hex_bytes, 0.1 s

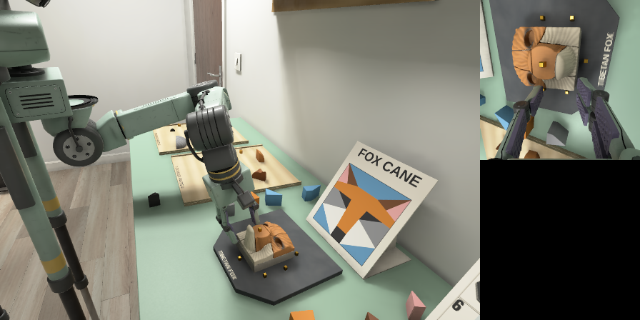R 13 394 466, 25 96 13, -85 28 -45, 52. Base. Camera 1311, 1 45 89, 100 -2 0

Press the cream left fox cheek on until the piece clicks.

80480E7F180080080090E800800800
